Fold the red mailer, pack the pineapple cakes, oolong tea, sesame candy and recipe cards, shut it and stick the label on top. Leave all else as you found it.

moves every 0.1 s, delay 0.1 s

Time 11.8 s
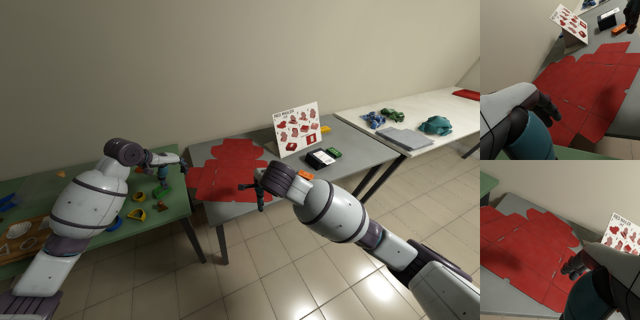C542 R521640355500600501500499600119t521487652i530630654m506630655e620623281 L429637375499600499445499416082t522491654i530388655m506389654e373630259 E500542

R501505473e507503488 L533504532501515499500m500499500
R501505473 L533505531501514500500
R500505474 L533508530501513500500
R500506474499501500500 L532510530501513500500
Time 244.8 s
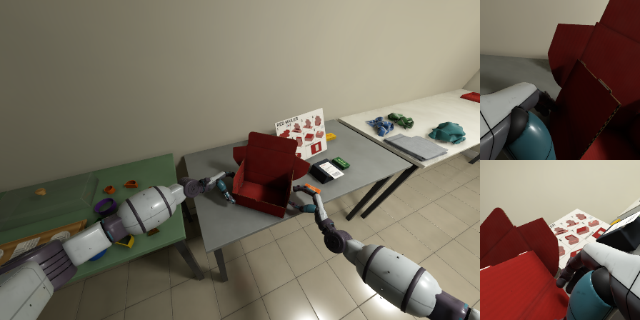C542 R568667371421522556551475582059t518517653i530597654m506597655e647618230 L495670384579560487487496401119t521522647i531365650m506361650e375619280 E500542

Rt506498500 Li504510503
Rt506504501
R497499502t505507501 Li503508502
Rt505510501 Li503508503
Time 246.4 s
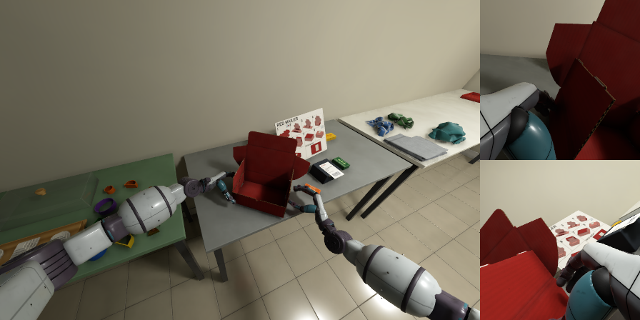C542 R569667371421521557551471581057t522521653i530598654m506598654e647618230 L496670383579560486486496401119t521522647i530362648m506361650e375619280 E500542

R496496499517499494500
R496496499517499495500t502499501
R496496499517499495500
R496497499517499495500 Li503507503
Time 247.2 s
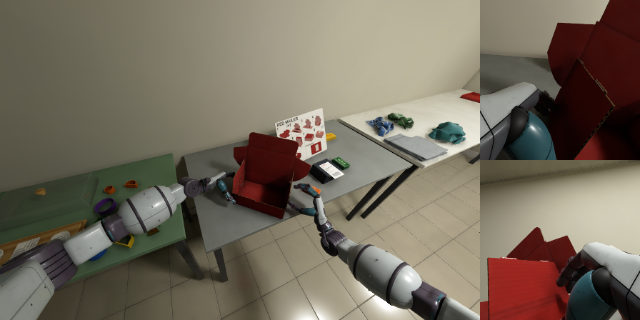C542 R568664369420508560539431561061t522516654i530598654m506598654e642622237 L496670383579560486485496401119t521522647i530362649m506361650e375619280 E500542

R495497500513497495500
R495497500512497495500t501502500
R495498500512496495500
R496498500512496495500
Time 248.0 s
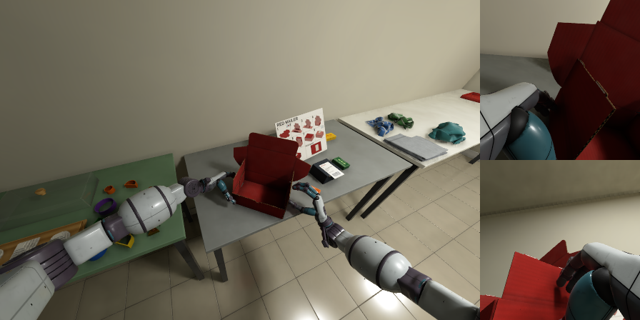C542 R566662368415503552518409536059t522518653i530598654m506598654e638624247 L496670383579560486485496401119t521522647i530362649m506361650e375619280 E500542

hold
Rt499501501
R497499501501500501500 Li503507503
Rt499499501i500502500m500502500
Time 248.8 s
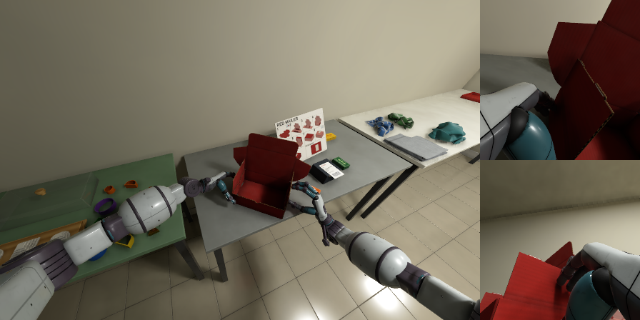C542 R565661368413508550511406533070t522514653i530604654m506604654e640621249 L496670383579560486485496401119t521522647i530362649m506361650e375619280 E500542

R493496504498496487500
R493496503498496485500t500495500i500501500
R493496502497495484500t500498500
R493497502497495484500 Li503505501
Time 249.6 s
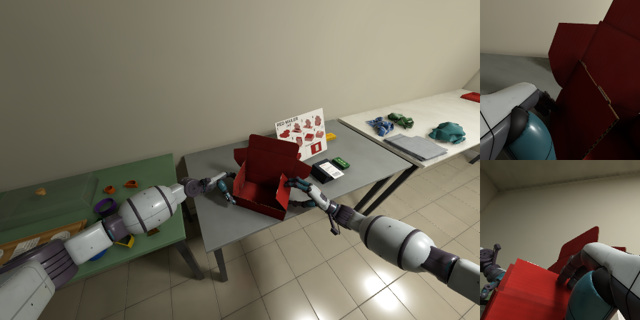C542 R561660369418543538472412539077t521508653i530604654m506605654e651605253 L496671383578560485484496401119t521522647i530366650m506361650e375619280 E500542

R493499501498496485500t500509500i500498500m500499500 Li502500501
R493498501498495486500t500504500i500497500m500495500 Li502500501
R493499501498496486500 Li502501501
R494499501498496486500t500501500
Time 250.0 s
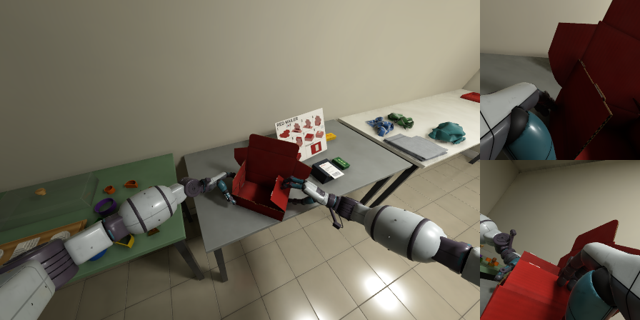C542 R559660369427561533452421539063t522517654i530598654m505602654e655597256 L496671383578560485484496401119t521522647i530362649m506361650e375619280 E500542

R494500500498496487500t500501500
R495500500498497489500t499500500i500501500
R497500500498498493500t499499500 Li501501500
R499500500499499497500
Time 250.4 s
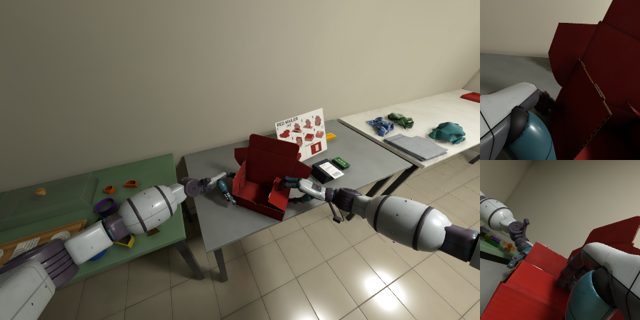C542 R557661369438573528437432539062t522516654i530596654m505599654e657589260 L496671383578560485484496401119t521522647i530362649m506361650e375619280 E500542

R499501500t500501500m500499501
hold
hold
hold
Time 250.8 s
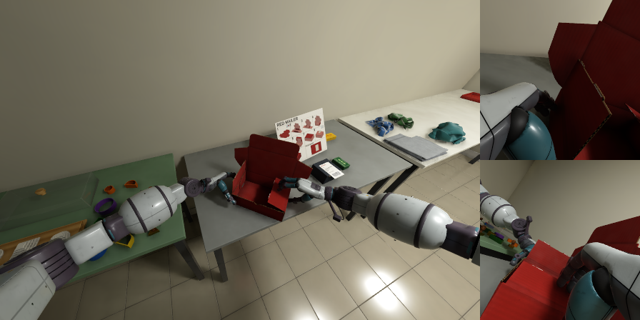C542 R557661369440575527435434539062t522515654i530597654m505598654e657587261 L496671383578560484484496401119t521522647i530362649m506361650e375619280 E500542

R498501501499500498500
R495502502499499495500
R493502503498499492500
R492503502497499490500
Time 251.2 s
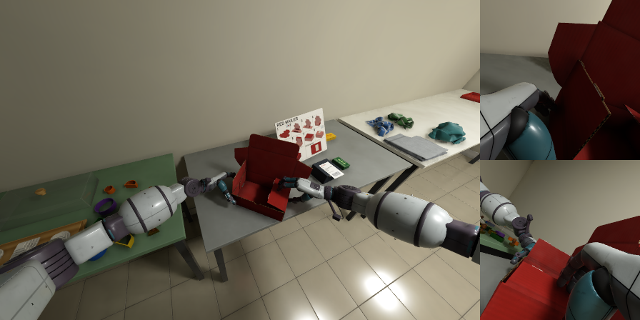C542 R556661370443578526432438539062t522515654i530597654m505598654e658585263 L496670383578560484484496401119t521522647i530362648m506361650e375619281 E500542

R492505502497499488500t500501500
R492506502497499487500t500501500
R493506502497499487500
R493506501497499487500
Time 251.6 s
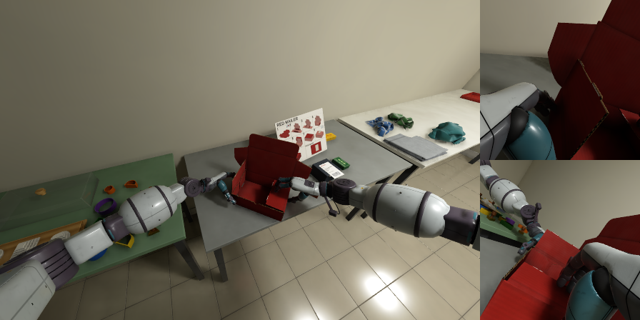C542 R554663370455586523424449540063t521514653i530597654m505598654e658578269 L496671383578560485484496401119t521522647i530361648m506361650e375619281 E500542

R494506501497499489500 Li502502502
R496505501498499490500
Li502503502
hold
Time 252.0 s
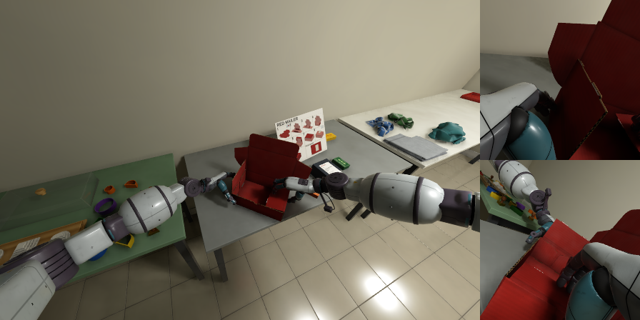C542 R553665370469593519416464541064t521513653i530597654m505598654e656568278 L496671383578560485484496401119t521522647i530360649m506361650e375619280 E500542

Li502504501
hold
hold
R501503500t500505500i500499500
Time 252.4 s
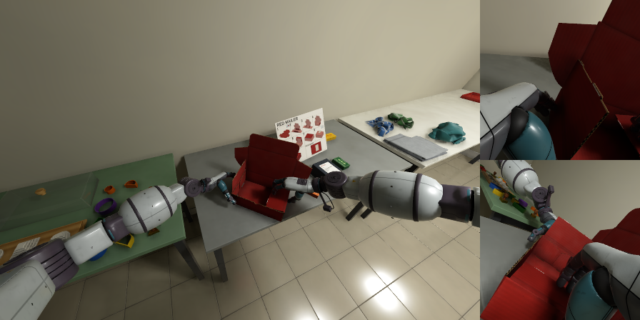C542 R553665370471594519416465541065t521513653i530597654m505598655e656566279 L496670383578560485484496401119t521522647i530362649m506361650e375619280 E500542

R503504499t501509500i500496500m500498500 Li501503501
R505506499
R505507499m500497500
R505508498t500505499i500496499m500496499
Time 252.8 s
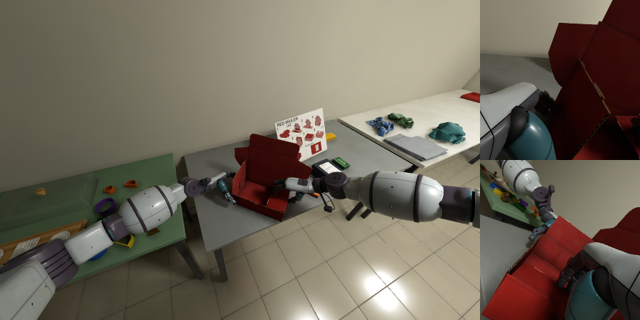C542 R554666370471594519415465541059t522517654i530595655m505597655e656567278 L496670383578560485484496401119t521522647i530362649m506361650e375619280 E500542

R505507498t500505499i500495499m500495499
R506507497
R507507497i500496500
R506507498t500503500i500496500m500497500 Li501501500
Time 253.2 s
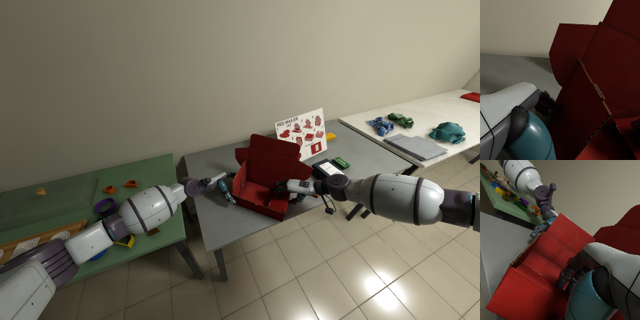C542 R556668369471594519416465541053t522521653i530593654m505594654e657569277 L497670383578560484484496401119t521522647i530363649m506361650e375619281 E500542

R505506498 Li501500500
R503504499t500503500i500496500m500497500
Rt500504500i500496500 Li500499500
Ri500496500m500497500
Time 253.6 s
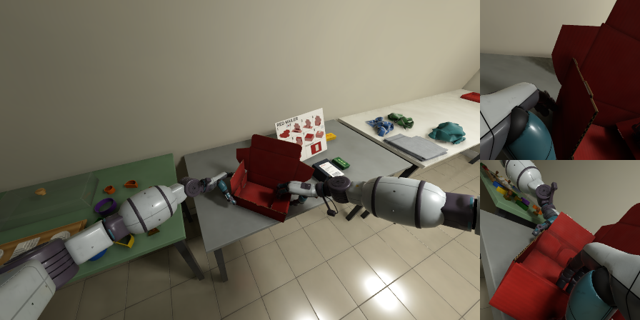C542 R557670368471594519416465541049t522523653i530591654m505592654e657570275 L496670383578560484483496401119t521522647i530363649m506361650e375619281 E500542

Ri500496500
Rt500504500i500495500m500497500
Li501500500
Rt500505499m500497499
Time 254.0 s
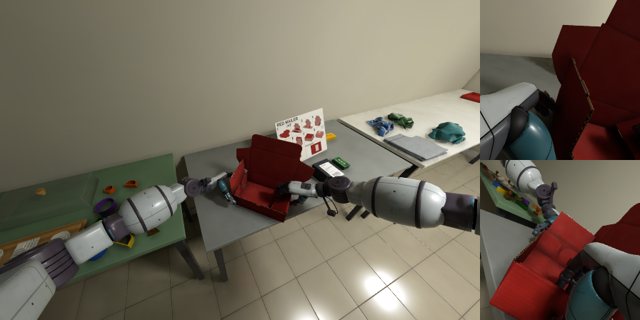C542 R558670368471594519416465541046t522523653i530590655m505590654e657570275 L496670383578560484483496401119t521522647i530362649m506361650e375619281 E500542

hold
hold
hold
hold
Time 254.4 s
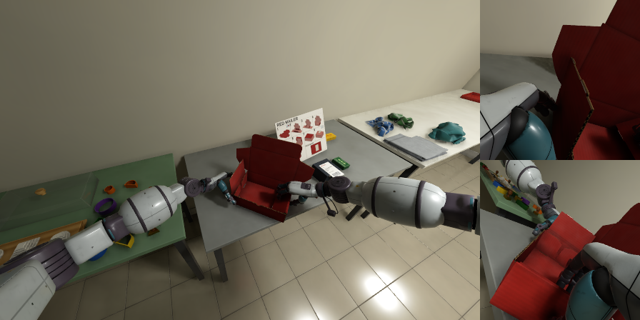C542 R558670368471594519416465541045t522524653i530589655m505589654e657570275 L496670383578560484483496401119t521522647i530362649m506361650e375619281 E500542

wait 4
Li500499500
hold
hold
Li500501500
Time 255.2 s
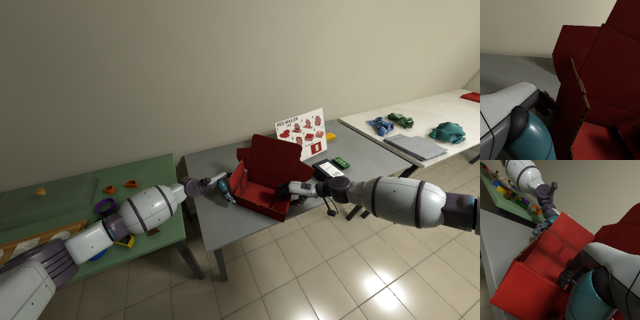C542 R558670368471594519416465541044t522524653i530589655m505589654e657570275 L496670383578560484483496401119t521522647i529361648m506361650e375619281 E500542

hold
hold
Li501501501
hold
Li501502501
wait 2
Rt500510501i500494500m500494501
Rt500509501 Li502501500
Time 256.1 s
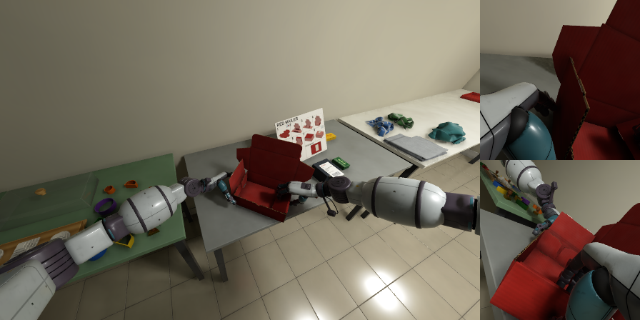C542 R558670368471594519416465541044t522524653i530588655m505589654e657570275 L496670383578560484484496401119t521522647i529362649m506361650e375619281 E500542

Ri501495501
Rt500508500
R499501501500500500500i500496500
hold
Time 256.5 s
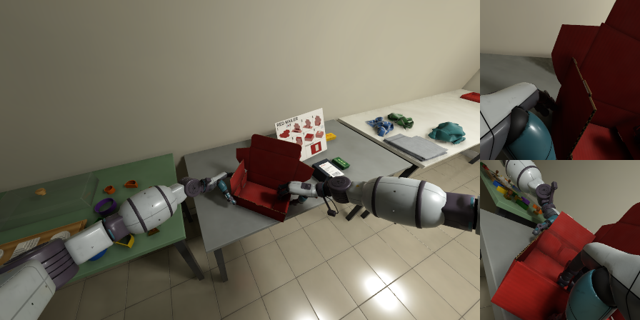C542 R558670368471594519416466541038t522527654i531586656m505586656e657569275 L496670383578560484484496401119t521522647i530362648m506361650e375619281 E500542

Ri500496500
Li500501501
hold
hold
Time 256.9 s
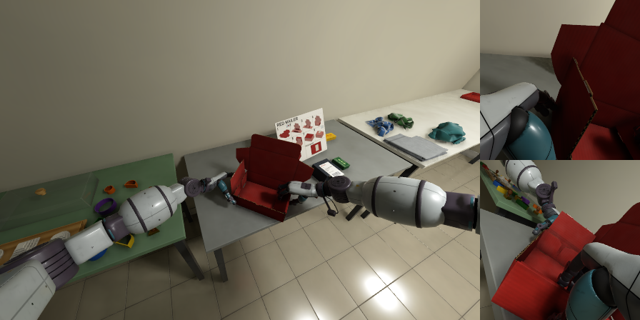C542 R558670368471594519415466541037t522528654i531585657m505585656e657569276 L496670383578560484484496401119t521522647i530362649m506361650e375619281 E500542

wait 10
Li501502500
hold
hold
hold
hold
Li500500501
hold
hold
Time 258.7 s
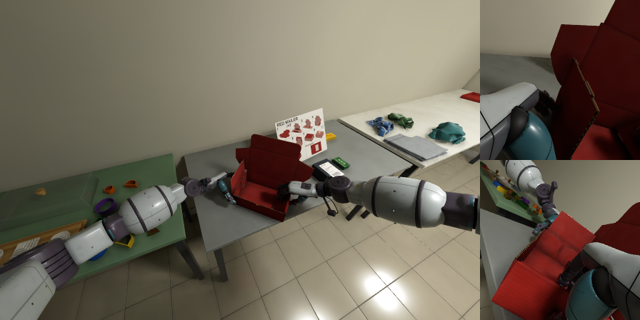C542 R558670368471594519415466541036t522528654i531584657m505585655e657569276 L496670383578560484484496401119t521522647i530362648m506361650e375619281 E500542

hold
Rt501514499i499495498m500493499
Rt500517499i499492500m500491500 Li501501500
hold
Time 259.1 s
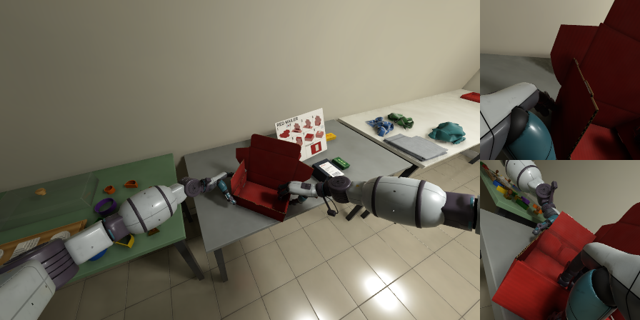C542 R558670368471594519415466541032t522531655i530583656m505583656e657569276 L496670383578560484484496401119t521522647i530361649m506361650e375619281 E500542

Ri500493500m500493499
Ri500493498
Rt501508498
Ri500495499 Li501503501
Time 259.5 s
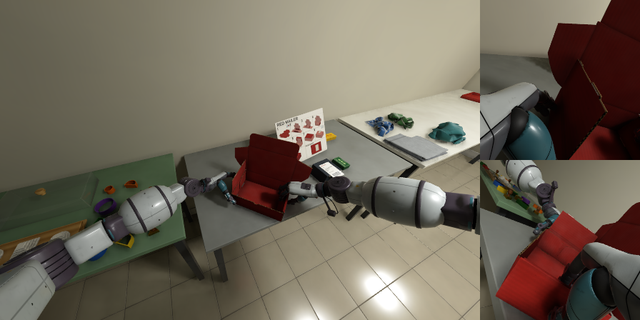C542 R558671368471594519415466541021t522537655i530577656m505578656e657569275 L496670383578560485484496401119t521522647i530361648m506361650e375619280 E500542

hold
hold
Rt502522495i499487496m501486494
hold
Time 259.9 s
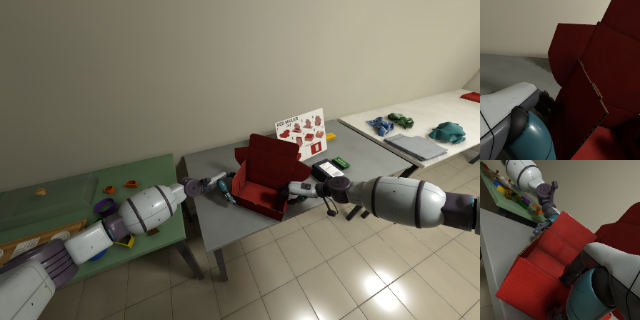C542 R558671368471594519415466541019t522537655i530576656m505577656e657569275 L496670383578560485484496401119t521522647i530362648m506361650e375619280 E500542

hold
Li501503502
Rm501489495
hold
hold
